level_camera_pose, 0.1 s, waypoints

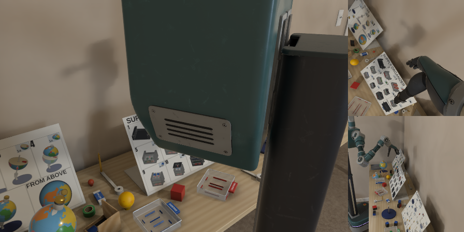R 28 233 925, 0 100 0, -90 0 44, 96, tips 15 -12 123, 21 106 124, 4 106 125, -13 107 122, -28 104 102. Base. Camera 709, -1 44 90, 100 2 0
R507558481500600500410500544096t500500500i500500500m500500500r500500500l500500500 B500500500

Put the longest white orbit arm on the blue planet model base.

B510526519
